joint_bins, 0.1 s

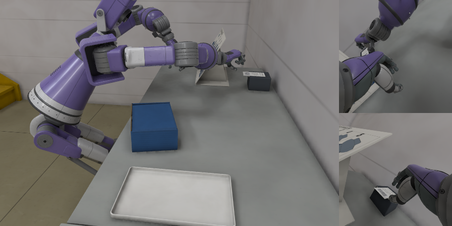R joints 134 30 -110 83 5 -38 107, 776 -59 918, 66 21 -73, 73 9 68, 29, tips 15 25 124, 23 69 125, 6 69 126, -10 40 66. L joints 152 37 -99 123 86 -64 53, 455 11 916, -8 7 -99, -79 60 11, 41, tips 15 -19 124, 23 -75 125, 6 -75 125, -10 -40 66. Torso joints 261. Base. Camera -18 -1325 1300, 29 86 -41, 95 -31 1

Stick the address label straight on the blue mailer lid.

113 119 136 115 102 124 151 77 128 128 128 128 128 128 128 128 128 128 128 128 128 128 128 128 128 128 128 111 128 128 128 128 128 128 128 128 128 128 128 128 128 128 128 128
